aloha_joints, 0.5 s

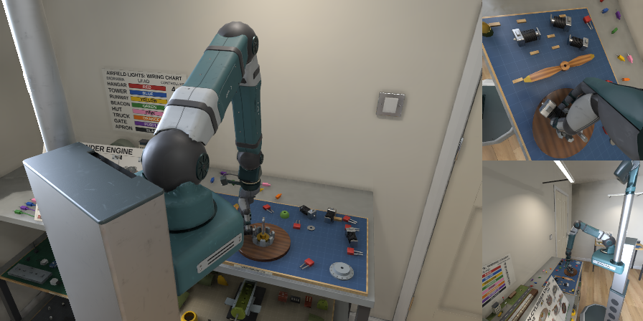R joints -21 57 112 11 -28, 408 132 78, -39 -45 -80, 52 60 -60, 10, tips 15 29 124, 15 63 125, 6 45 62. Torso joints 838. Base. Camera -278 -458 794, 66 59 -47, 66 -75 -1
[-0.370, 0.999, 1.955, 0.184, -0.487, 0.11, 0.015, 0.029, 0.124, 0.015, 0.063, 0.125, 0.006, 0.045, 0.062, 0.838, 0.000, 0.000, 0.000]

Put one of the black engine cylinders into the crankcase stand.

[-0.374, 1.007, 1.978, 0.112, -0.474, 0.00, 0.017, 0.049, 0.118, 0.018, 0.045, 0.119, 0.006, 0.045, 0.062, 0.838, 0.000, 0.000, 0.000]
